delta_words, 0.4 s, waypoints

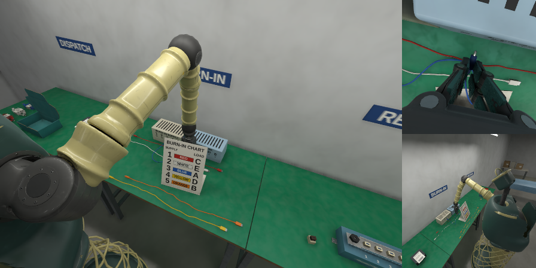R -38 879 819, 0 100 0, 88 0 -48, 11. Base. Camera 945, 3 65 76, 100 -5 0

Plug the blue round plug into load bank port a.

R left 14 down 4 away 12 ccw 5 close 11 B500500500
